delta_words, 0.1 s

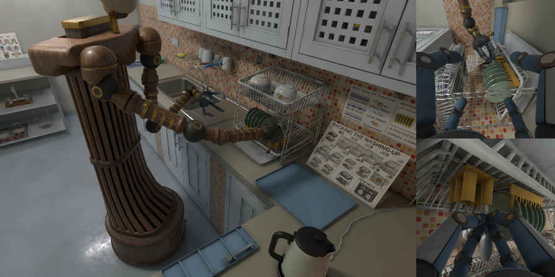R 410 849 1374, 34 50 80, -59 -55 59, 7, tips 0 -10 178, 10 0 176, -1 16 180, -13 2 179. L 63 770 1616, 68 10 -72, -56 70 -43, 129, tips 0 74 179, 74 0 179, 0 -75 179, -74 0 179. Base. Camera 980, 0 54 84, 100 0 0

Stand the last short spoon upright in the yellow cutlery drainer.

R left 3 down 3 near 4 tipaway 1 tipright 2 close 7t500503498i499501500m499495498r503499499 L near 1 tipaway 0 open 1t500500500i501500500m500500500r499500500 B500500500
